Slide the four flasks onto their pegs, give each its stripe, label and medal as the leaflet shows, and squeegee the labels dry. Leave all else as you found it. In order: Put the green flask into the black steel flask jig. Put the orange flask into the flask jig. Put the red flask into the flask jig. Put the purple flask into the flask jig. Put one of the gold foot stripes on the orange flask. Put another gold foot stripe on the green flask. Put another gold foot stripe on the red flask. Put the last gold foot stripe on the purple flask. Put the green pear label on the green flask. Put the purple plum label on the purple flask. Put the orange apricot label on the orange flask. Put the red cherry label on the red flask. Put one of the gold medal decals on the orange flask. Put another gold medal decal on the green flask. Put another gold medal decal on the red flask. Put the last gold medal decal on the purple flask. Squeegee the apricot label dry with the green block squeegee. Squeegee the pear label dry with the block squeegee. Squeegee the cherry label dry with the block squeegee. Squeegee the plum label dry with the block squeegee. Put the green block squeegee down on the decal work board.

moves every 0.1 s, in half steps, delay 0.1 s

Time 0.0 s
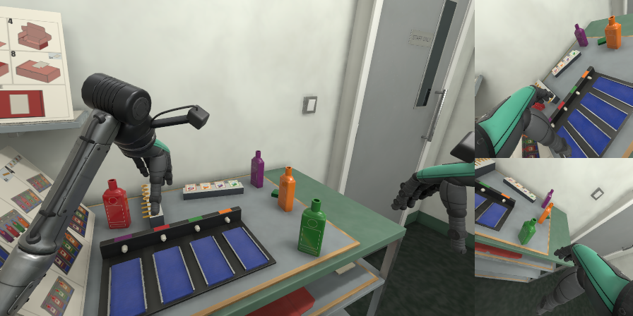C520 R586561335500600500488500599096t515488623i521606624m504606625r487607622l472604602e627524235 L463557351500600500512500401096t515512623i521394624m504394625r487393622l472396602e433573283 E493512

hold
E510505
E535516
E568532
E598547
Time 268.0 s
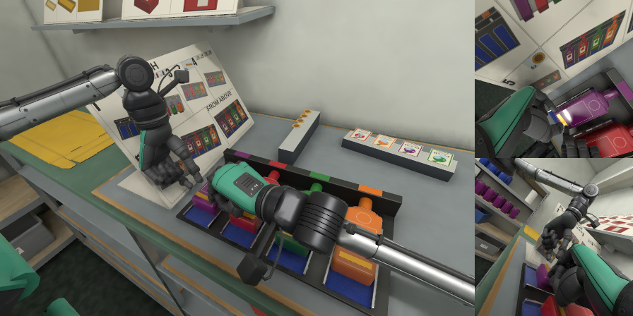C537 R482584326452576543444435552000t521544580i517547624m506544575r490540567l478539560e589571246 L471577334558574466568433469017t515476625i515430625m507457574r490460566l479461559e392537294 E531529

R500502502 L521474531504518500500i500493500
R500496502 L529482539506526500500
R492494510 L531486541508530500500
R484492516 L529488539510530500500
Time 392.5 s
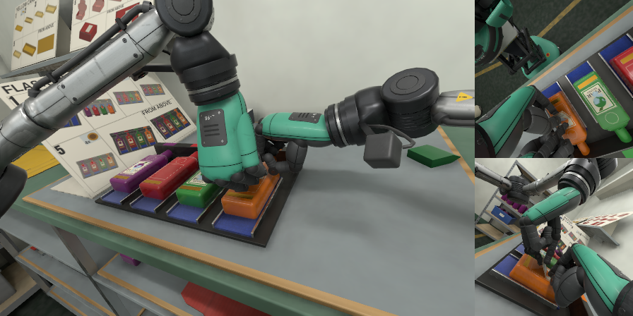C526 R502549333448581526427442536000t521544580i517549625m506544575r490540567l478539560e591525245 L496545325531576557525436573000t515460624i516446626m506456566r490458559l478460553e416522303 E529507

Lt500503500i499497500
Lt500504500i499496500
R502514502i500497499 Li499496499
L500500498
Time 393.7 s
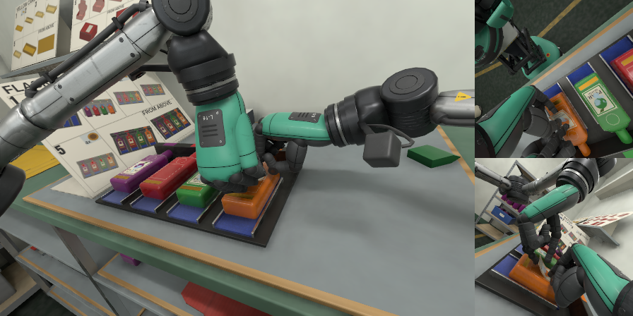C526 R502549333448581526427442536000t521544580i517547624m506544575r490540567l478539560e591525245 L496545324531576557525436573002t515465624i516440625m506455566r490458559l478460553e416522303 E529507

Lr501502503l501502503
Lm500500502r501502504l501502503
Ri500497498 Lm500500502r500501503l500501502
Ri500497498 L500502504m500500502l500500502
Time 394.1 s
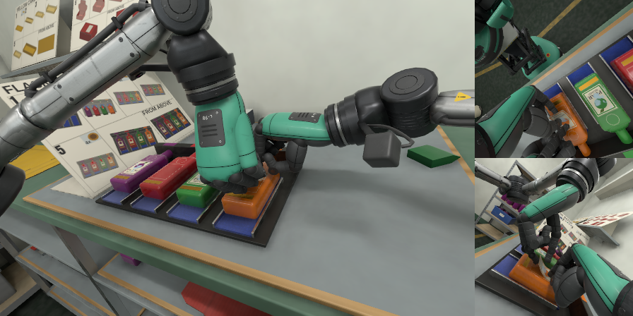C526 R502549333448581526427442536000t521544580i517547624m506544575r490540567l478539560e591525245 L496545324531576557525436573002t515465624i516441625m506456568r491460562l479462556e416522303 E529507

Ri500498499 L502502504m500500502r500500502
L502502504m500500502r500500502l500500502
Ri500499499 Lm500500502
Ri500500499 Lm500500502r500499501l500499501
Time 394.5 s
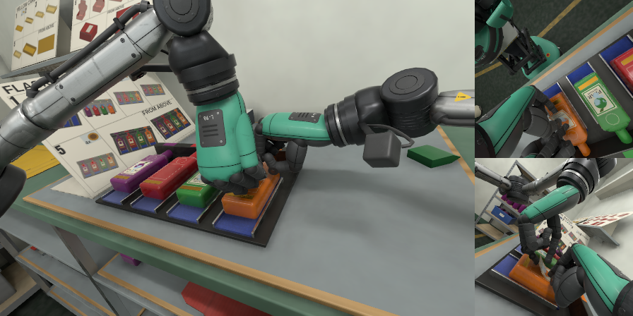C526 R502549333448581526427442536000t521544580i517548624m506544575r490540567l478539560e591525245 L496545325531576557525436573002t515465624i516441625m506456571r490461565l479462559e416523303 E529507

Lm500500502r500499501
Ri499501500 L498500498m500500502
Ri499501500 L496500494
Ri499502500 L494498490m500501501
L495494486500498500500e492492494
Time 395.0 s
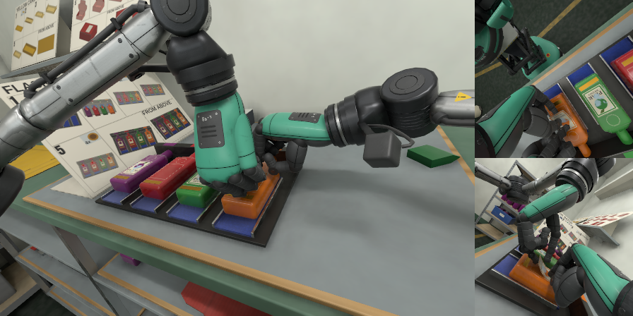C526 R502549333448581526427442536000t521544580i517548625m506544575r490540567l478539560e591525245 L496545324531576557525436573002t515465624i516441625m506456573r490460566l478461559e415523303 E529507

Ri499502500 L493490484504494498500
Ri499502500 L491484482506492498500
Ri499502500 L491482484508490496500
Ri499503500 L491480486510490496500
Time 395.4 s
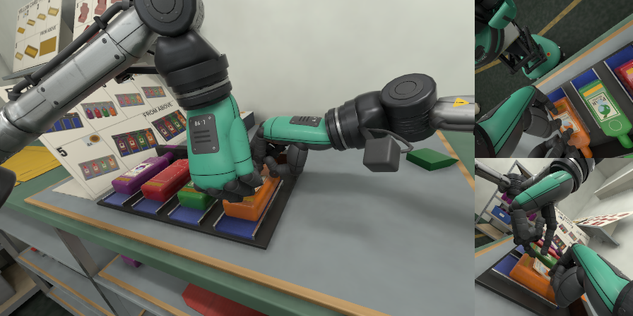C525 R502550334448582526427442537000t521544580i517549625m506544575r490540567l478539560e591526245 L494544321530574560522434572001t515465624i516441625m506457574r490460566l478461559e413522302 E529507

R500508502 L489482487510490496500
R500496502 L488484489508490496500
R498488500i499503500 L490484492508490496500
R494482494 L490486492508492498500
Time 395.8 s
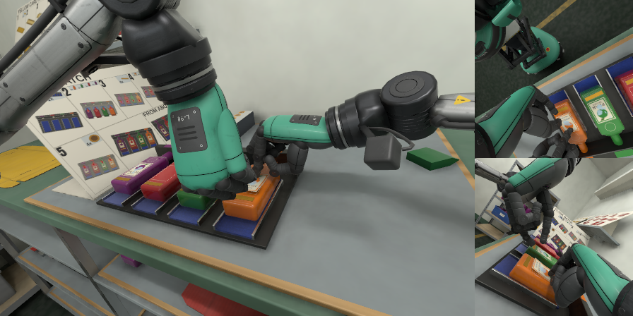C526 R502550333448582525427442537000t521544580i517549625m506544575r490540567l478539560e591525245 L491539318527569567514428568001t515465624i516441625m506457574r490460566l478461559e411521300 E529507

R491486486i499502500 L490488492506494498500
R491496482i500500501 L492490492504494498500
R495508486i500499500 L494494496504496500500
R498516494
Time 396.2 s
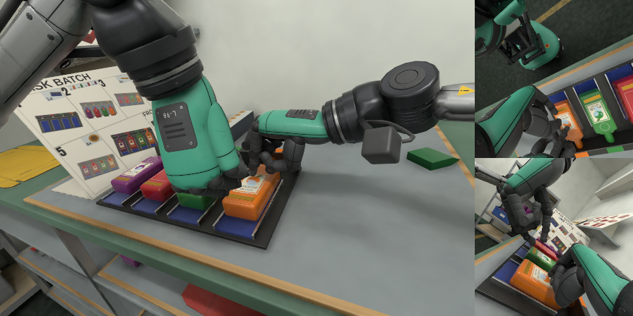C526 R500548331449582525427443537000t521544580i517548624m506544575r490540567l478539560e592523244 L489537316525565572509425565001t515465624i516441625m506457574r490460566l478461559e409520299 E529507

R500518500
R500514500
R500510498
hold
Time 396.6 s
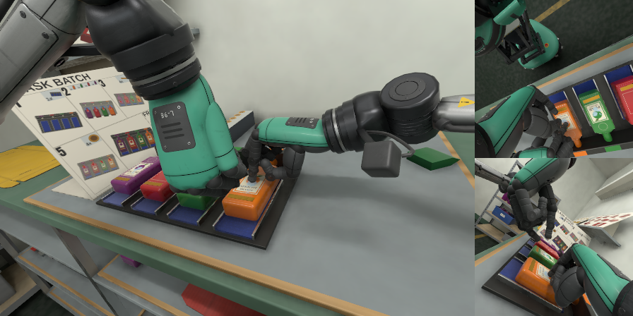C526 R500550330448582526427442537000t521544580i517548625m506544575r490540567l478539560e592524244 L489536316524564573509424564001t515465624i516441625m506457574r490460566l478461559e409520299 E529507

hold
hold
R498504500
R498496500
R496490496
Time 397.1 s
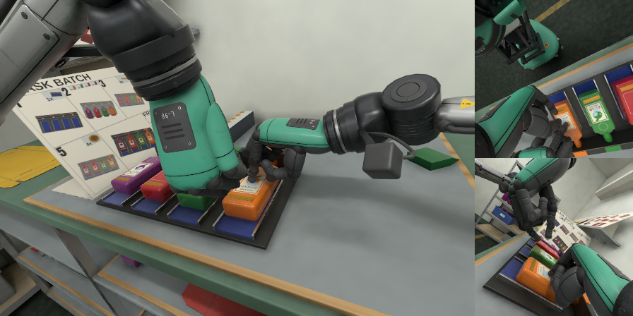C526 R500550330448582526427442537000t521544580i517549625m506544575r490540567l478539560e592524244 L489536316524564573509424564001t515465624i516441625m506457574r490460566l478461559e409520299 E529507

R493486488i500498499
R491488482i500499500
R491496478i500501500
R493506482
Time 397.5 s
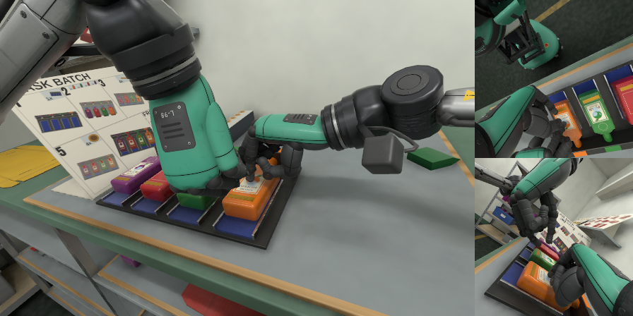C526 R499548328449582525427443537000t521544580i517547624m506544575r490540567l478539560e593522242 L489536316524564573509424564001t515465624i516441625m506457574r490460566l478461559e409520299 E529507

R496512492
R498514498
R498514498
R498510500i499503501
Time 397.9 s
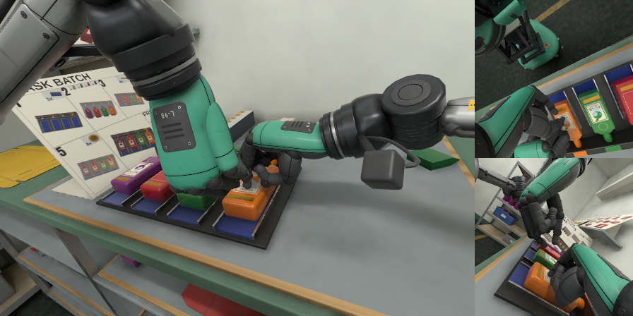C526 R498550326449582525427443537000t521544580i517548624m506544575r490540567l478539560e594522242 L489536316524564573509424564001t515465624i516441625m506457574r490460566l478461559e409520299 E529507

Ri499503501
R498508502
R500508502
R500508504
Ri500501500
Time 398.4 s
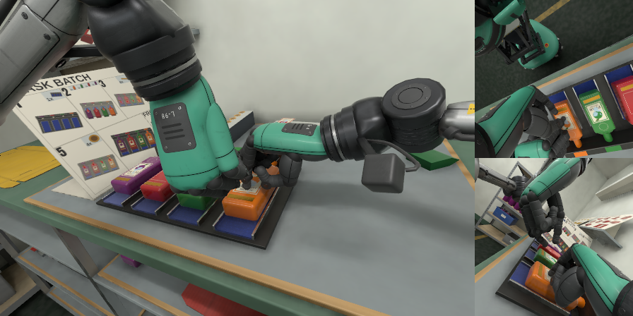C526 R498550326448582526427442537000t521544580i517550625m506544575r490540567l478539560e594523242 L489536316524564573509424564001t515465624i516441625m506457574r490460566l478461559e409520299 E529507

R498504504
R498494502
R498484502i501495499
R498476502
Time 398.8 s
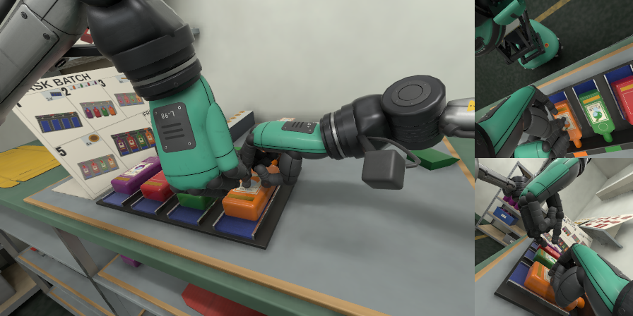C526 R498549326448582525427443537000t521544580i517551625m506544575r490540567l478539560e594522242 L489536316524564573509424564001t515465624i516441625m506457574r490460566l478461559e409520299 E529507

R498478500i500497499
hold
Ri500502501
Ri500502501
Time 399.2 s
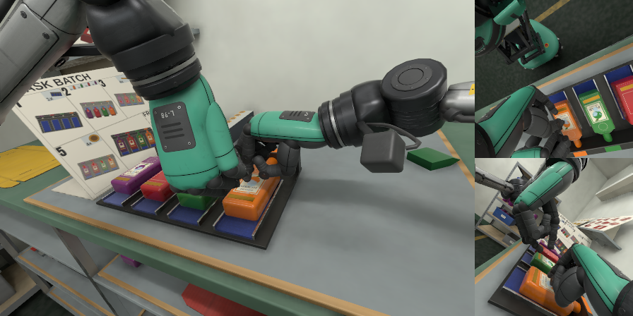C526 R498546326449582525427443537000t521544580i518545624m506544575r490540567l478539560e593520242 L489536316524564573509424564001t515465624i516441625m506457574r490460566l478461559e409520299 E529507

hold
hold
hold
L498498496
hold
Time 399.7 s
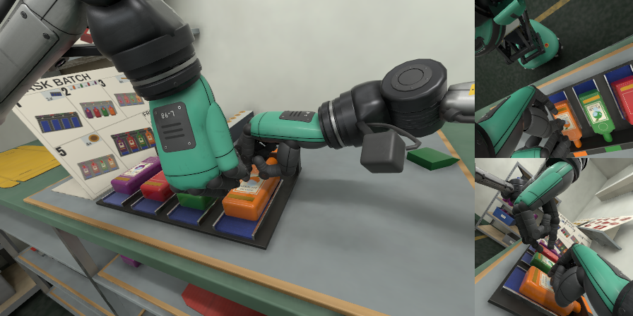C526 R498546326449582525427443537000t521544580i518547624m506544575r490540567l478539560e593520242 L489536316524564573509424564001t515465624i516441625m506457574r490460566l478461559e409520299 E529507

hold
hold
R514490495 L502498500500494498500t500507500i499494500
R529482489 L506498502502488498500t500512500i499488500
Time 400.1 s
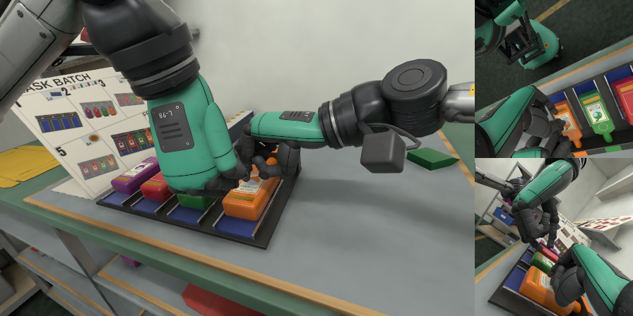C526 R498546326449582525427443537000t521544580i518547624m506544575r490540567l478539560e593520242 L489536316524564573509424564001t515465624i516441625m506457574r490460566l478461559e409520298 E529507

R541476482 L508498504506482496500t500517500i499484500
R547476478 L508498506506476496500t500518500i500482500
R557478479 L508496508508472494500t500513500e512486501
R565482479 L510496510508468494500i500493500e512484501
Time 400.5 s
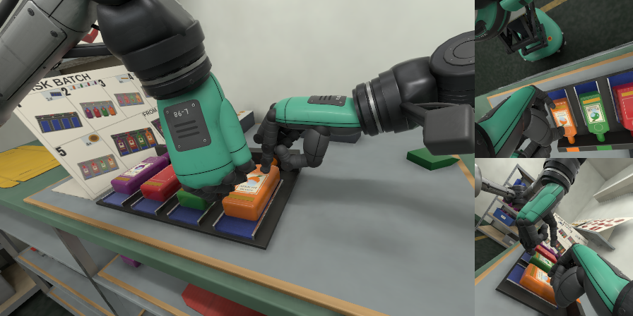C526 R507541322449582526427442537000t521544580i518547624m506544575r490540567l478539560e598519236 L490536317514561578497422562030t515484624i515422625m506457574r490460566l478461559e411519299 E529507

R569490479 L509496512508466494500
R569492479 L511494517506466492500
R569494477 L511496517504464490500
R567492477 L513498519502464490500
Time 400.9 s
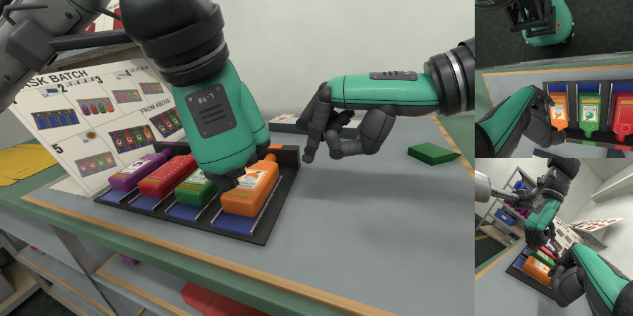C526 R522537316449582526427442537000t521544580i518547624m506544575r490540567l478539560e605519226 L491533320496557582477419554036t515489624i515418625m506457574r490460566l478461559e414515299 E529507

R561492481 L513498521502466490500
R557492485 L513496521502466490500
R549494486 L511496523499466488500
R543496488 L511496523495466486500e516492505
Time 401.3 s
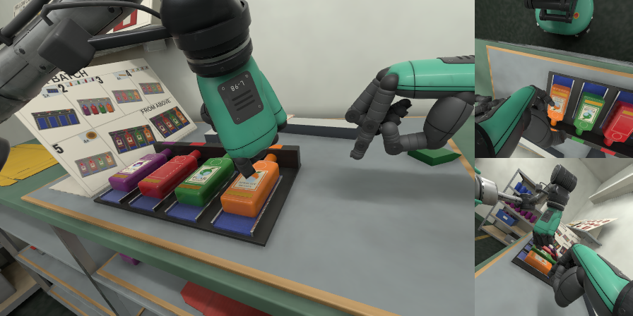C526 R535536311448582526427442537000t521544580i518547624m506544575r490540567l478539560e610522218 L494533324478557579458421545036t515489624i515418625m506457574r490460566l478461559e419513301 E529507

R534496492 L513496523495468486500e516490503
R524496493 L513496525495468486500
R512500495 L513498527493468486500
R504498498 L515496527493470484500
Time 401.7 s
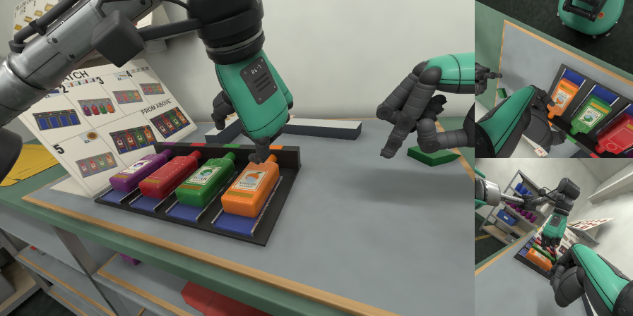C526 R541535309448582525427442537000t521544580i518547624m506544575r490540567l478539560e612523214 L496532329466564569439429536036t515489624i515418625m506457574r490460566l478461559e422512302 E529507

L513498527493470484500
L513498527493468484500
L513498529493468484500
L513500529493470484500
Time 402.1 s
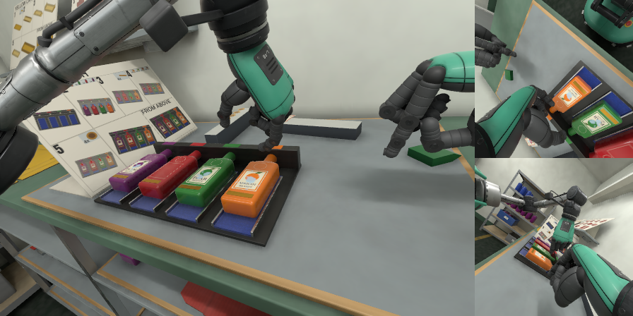C526 R542535309449582525427443537000t521544580i518547624m506544575r490540567l478539560e613523213 L499532335459573555424439523036t515489624i515418625m506457574r490460566l478461559e426512303 E529507

R500498500 L513500529493470482500
L511500529491470482500e508498502
L510500531491470484500
L510500531493470484500
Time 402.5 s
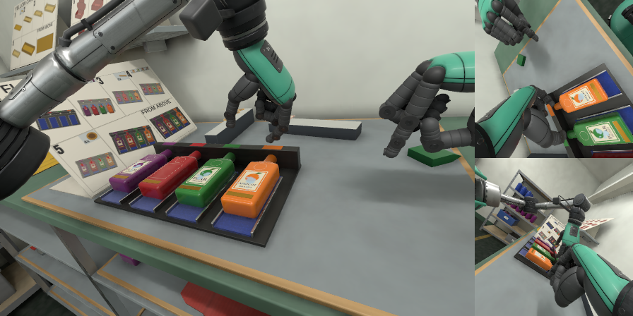C526 R542535309449582525427443537000t521544580i518547624m506544575r490540567l478539560e613523213 L502533341458582539413451509036t515489624i515418625m506457574r490460566l478461559e429513304 E529507

L512502531493468484500
L512500533491468484500
L512502533491468486500
L514504531491468486500
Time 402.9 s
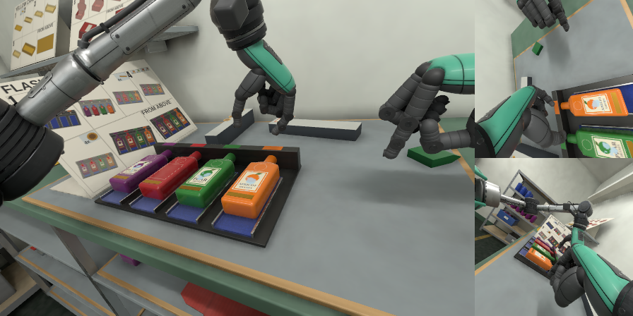C526 R542536309449582525427443537000t521544580i518547624m506544575r490540567l478539560e613523213 L505534347460589522408462490036t515489624i515418625m506457574r490460566l478461559e432514305 E529507

L514504531493468486500
L513504531493468486500
L511504531493468486500e514498503
L510504533493468488500e514496501
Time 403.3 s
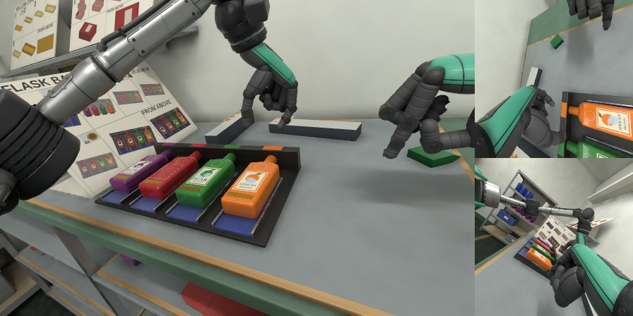C526 R542535309449582525427443537000t521544580i518547624m506544575r490540567l478539560e612523213 L509535353466594506410470470036t515489624i515418625m506457574r490460566l478461559e436515307 E529507

L512504535495466490500
L512502535495466490500
L512510535495466490500
L512508535494466492500
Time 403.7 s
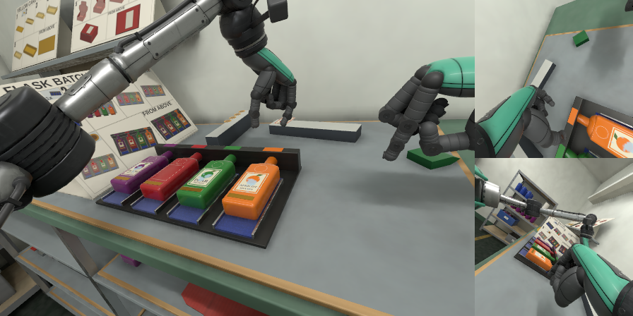C526 R542536310449582525427443537000t521544580i518547624m506544575r490540567l478539560e613524214 L512537361474596493418474449036t515489624i515418625m506457574r490460566l478461559e441515308 E529507

L512506533496468494500
L511504529498470496500
L509502522498474496500
L509504518498478496500
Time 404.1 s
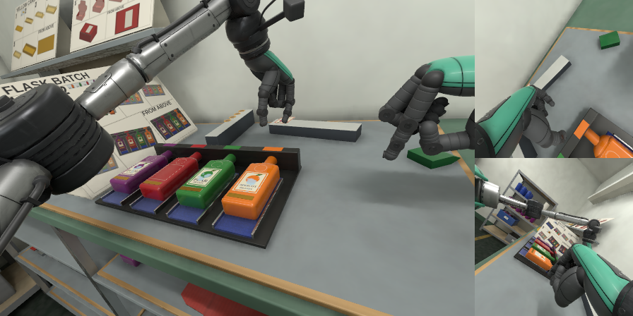C526 R542536310449582525427443537000t521544580i518547624m506544575r490540567l478539560e613523214 L515538367481597484431475432036t515489624i515418625m506457574r490460566l478461559e447515308 E529507

L507504516498482498500
L505502512498488498500
L502500506500494498500
hold
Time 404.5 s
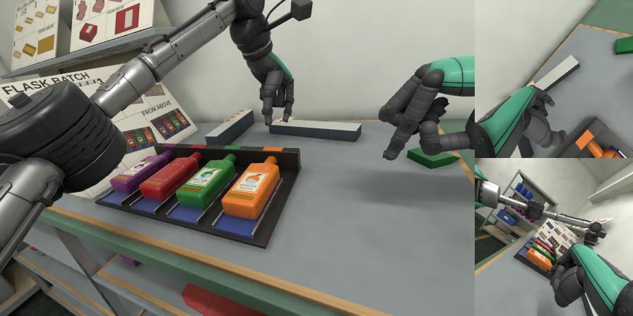C526 R542536310449582525427443537000t521544580i518547624m506544575r490540567l478539560e612523214 L517539370485597480439475425036t515489624i515418625m506457574r490460566l478461559e451515308 E529507

hold
hold
B503501500
B509502500
B515504500
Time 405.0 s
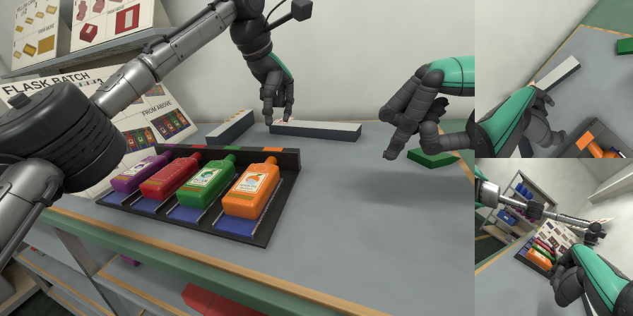C526 R542536310449582525427443537000t521544580i518547624m506544575r490540567l478539560e613524214 L517539370485597481439476424036t515489624i515418625m506457574r490460566l478461559e451515308 E529507

B520506500
B524507500
B528507500
B530508500
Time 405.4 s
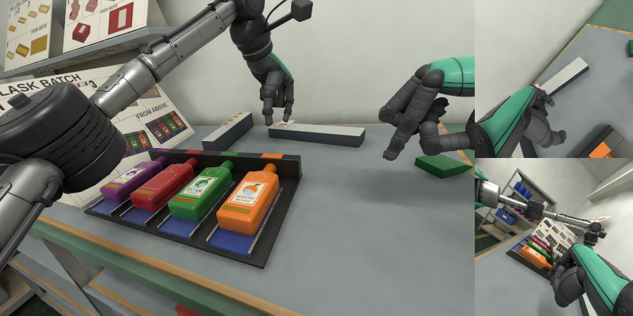C526 R542536310449582525427443537000t521544580i518547624m506544575r490540567l478539560e613523214 L517539370485597481439476425036t515489624i515418625m506457574r490460566l478461559e451515308 E529507

B530508500
B530508500
B529508500
B525507500
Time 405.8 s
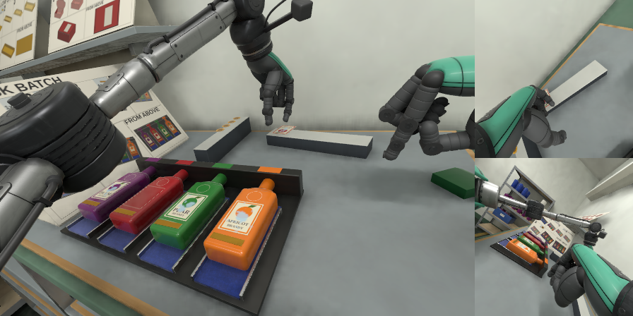C526 R542536310449582525427443537000t521544580i518547624m506544575r490540567l478539560e613523213 L517539370485597481439475425036t515489624i515418625m506457574r490460566l478461559e451515308 E529507

B521505500
B516504500
B510503500
hold
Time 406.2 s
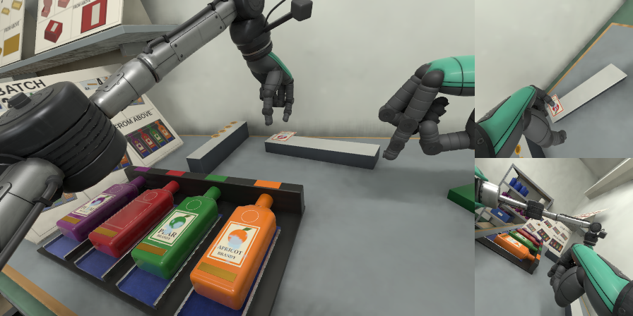C526 R542536310448582525427443537000t521544580i518547624m506544575r490540567l478539560e612523213 L517539370485597480439475425036t515489624i515418625m506457574r490460566l478461559e451515307 E529507

hold
hold
hold
hold
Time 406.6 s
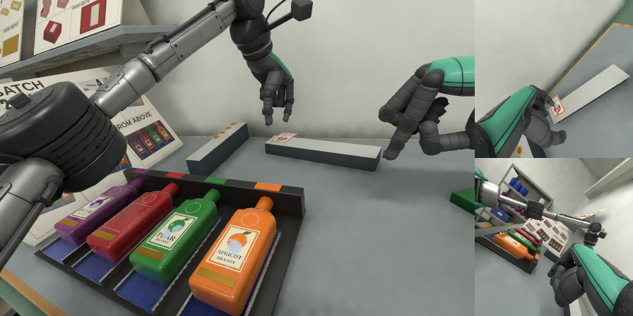C526 R542536310449582525427443537000t521544580i518547624m506544575r490540567l478539560e613523214 L517539370485597481439476425036t515489624i515418625m506457574r490460566l478461559e451515308 E529507

hold
hold
hold
L500500502
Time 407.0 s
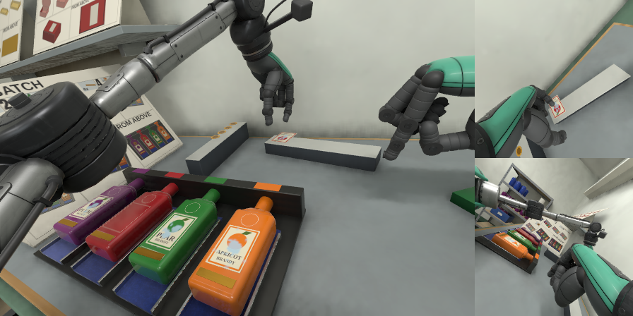C526 R542536310449582525427443537000t521544580i518547624m506544575r490540567l478539560e613523214 L517539370485597481439475425036t515489624i515418625m506457574r490460566l478461559e451515308 E529507

L502504506
L504506508
L504504508
L504504508502500500500
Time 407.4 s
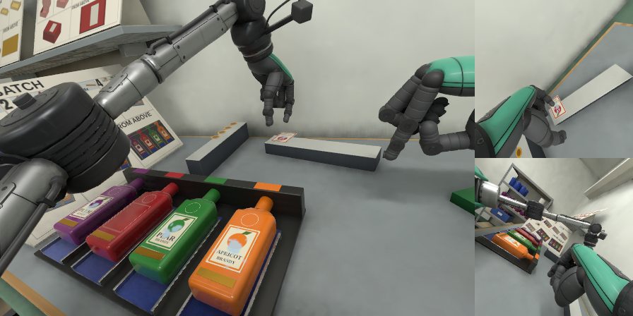C526 R542536310449582525427443537000t521544580i518547624m506544575r490540567l478539560e613523214 L517540371485597481439475425036t515489624i515418625m506457574r490460566l478461559e452516308 E529507

L504504508
L504504508
L504504508502500498500
L504504508
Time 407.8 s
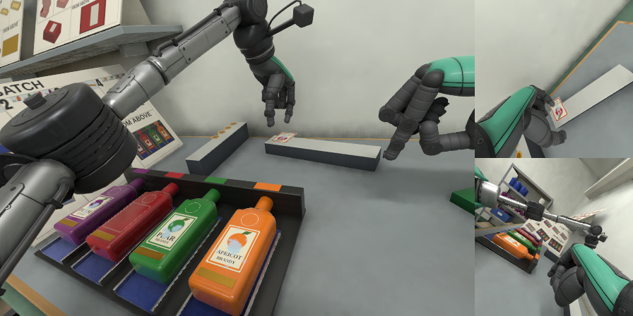C526 R542536310449582525427443537000t521544580i518547624m506544575r490540567l478539560e613523214 L518541373485597481439476425036t515489624i515418625m506457574r490460566l478461559e454516308 E529507

L502504508
L502504508
L504504508
L504504508
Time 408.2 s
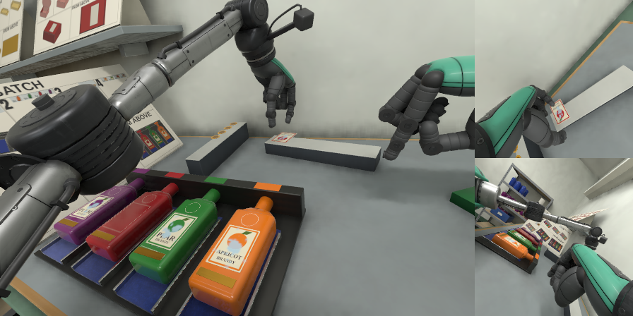C526 R542536310449582525427443537000t521544580i518547624m506544575r490540567l478539560e613523214 L519542375486597482439477424036t515489624i515418625m506457574r490460566l478461559e456517308 E529507

L504506508
L504506508502500500500
L504504508
L504504508
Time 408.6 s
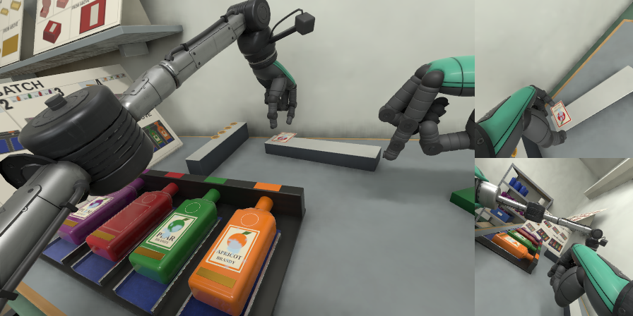C526 R542536310449582525427443537000t521544580i518547624m506544575r490540567l478539560e613523214 L520544377486597482439477424036t515489624i515418625m506457574r490460566l478461559e459517307 E529507

L504506508
L504508508
L504508508
L504508508
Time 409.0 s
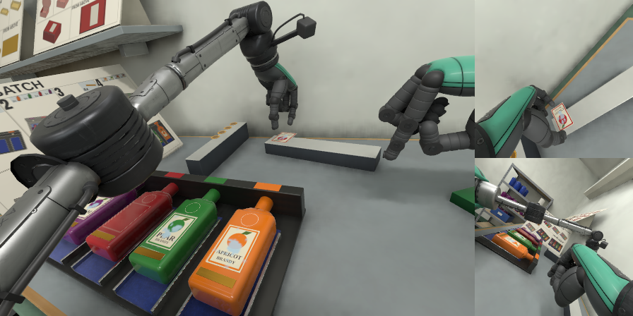C526 R542536310449582525427443537000t521544580i518547624m506544575r490540567l478539560e613523214 L521545379486597483439477424036t515489624i515418625m506457574r490460566l478461559e462518307 E529507

L504508506
L502508504
L500508502
L500508500
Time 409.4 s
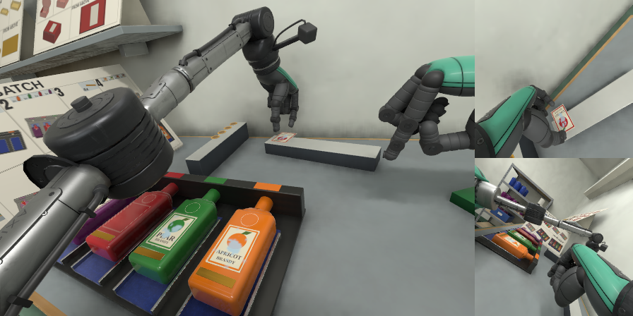C526 R542536310449582525427443537000t521544580i518547624m506544575r490540567l478539560e612523214 L522547380486597483439477424036t515489624i515418625m506457574r490460566l478461559e465519307 E529507

L500510500
L500510502498500500500
L498510502
L500508500
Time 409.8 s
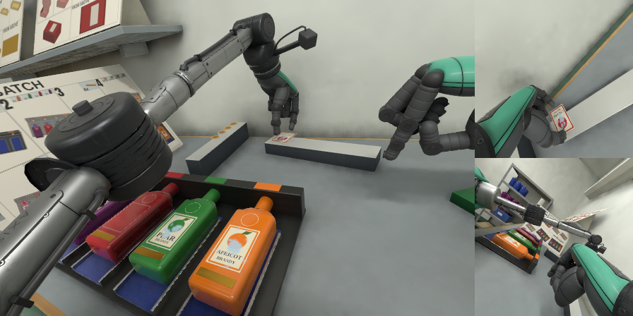C526 R542536310449582525427443537000t521544580i518547624m506544575r490540567l478539560e613523214 L522550381486597482439477424036t515489624i515418625m506457574r490460566l478461559e465520307 E529507

hold
L498500498
hold
hold
